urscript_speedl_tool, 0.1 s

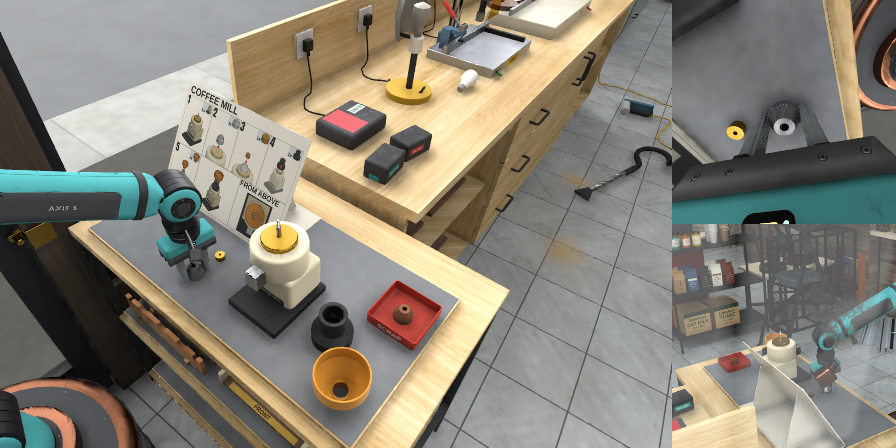R -291 780 652, 0 100 0, -74 0 -68, 41. Camera 807, 3 69 73, 100 -4 0

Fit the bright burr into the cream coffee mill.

speedl(in_tool([0.000, -0.001, -0.079, 0.00, 0.00, 0.00]), a=5)
rq_move(181)
